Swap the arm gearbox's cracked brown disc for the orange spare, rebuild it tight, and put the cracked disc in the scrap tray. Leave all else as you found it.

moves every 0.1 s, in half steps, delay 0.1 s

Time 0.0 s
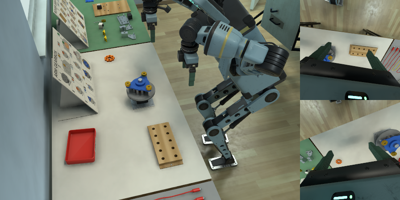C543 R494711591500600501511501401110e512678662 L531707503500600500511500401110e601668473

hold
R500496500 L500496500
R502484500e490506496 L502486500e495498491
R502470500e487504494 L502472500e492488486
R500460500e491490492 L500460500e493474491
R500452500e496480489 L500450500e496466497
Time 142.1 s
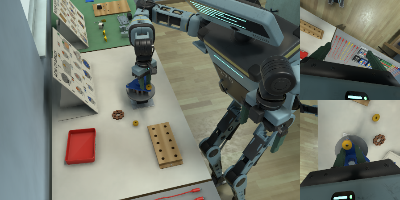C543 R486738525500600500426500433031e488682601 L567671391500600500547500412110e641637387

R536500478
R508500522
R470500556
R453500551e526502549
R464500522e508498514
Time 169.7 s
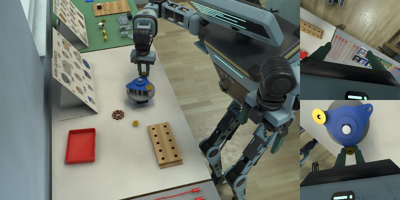C543 R484739548500600500406500534026e504687622 L567671390500600500547500412110e641637386

hold
hold
R500500500500502500500
R500500500500502500512
hold
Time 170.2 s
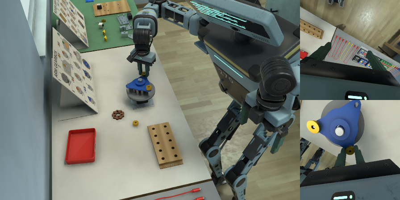C543 R484739548500600500411500547026e504687622 L567671390500600500547500412110e641637387

hold
hold
R500498500
R500486500500496500500
R500470498500492500500
R499450492500486500500
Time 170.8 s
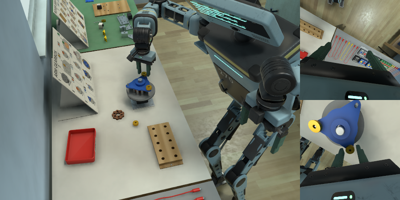C543 R484736548500600500410500544038e504686622 L567671390500600500547500412110e641637387

R497440483500482500500
R491460456500480500500e464480463
R486488429500480500500
R481506413500480500500
R480514405500478500500
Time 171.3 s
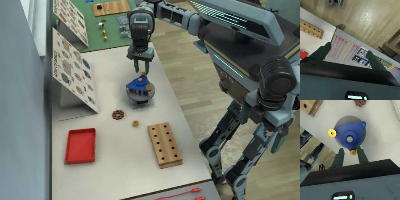C543 R481728534500600500404500527038e493682609 L567671390500600500547500412110e641637387

R481516401500478500500
R481518401500480500500
R478518403500480500500
R480518405500478500500
R481524409498478502500e477502411
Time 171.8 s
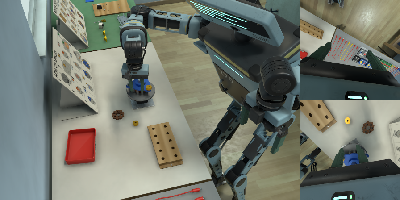C543 R475733507500600501400500507038e481684583 L567671390500600500547500412110e641637387

R482532418498478502500
R488554443498478502500
R493580470500480500500
R495592491500480500500
R498588500498482502500
